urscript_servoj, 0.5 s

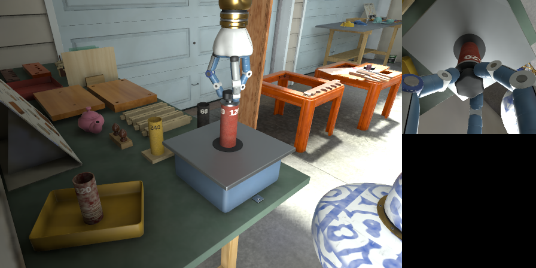R joints -11 13 4 98 -1 69 172, 476 104 140, 0 1 -100, -92 -39 0, 30, tips 0 -22 145, 23 3 145, -13 20 145. Torso joints 505. Camera 39 538 357, 69 -55 -47, -62 -78 0
servoj([-0.1876, 0.2327, 0.0648, 1.7064, -0.0104, 1.2018, 2.9958])
rq_move(202)
set_thumb([0.000, -0.022, 0.145])
set_index([0.023, 0.003, 0.145])
set_middle([-0.013, 0.020, 0.145])
set_torso([0.505])

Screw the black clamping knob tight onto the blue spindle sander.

servoj([-0.1913, 0.2298, 0.0632, 1.7037, -0.0121, 1.2074, 3.0145])
rq_move(184)
set_thumb([0.000, -0.030, 0.145])
set_index([0.029, 0.008, 0.145])
set_middle([-0.021, 0.022, 0.145])
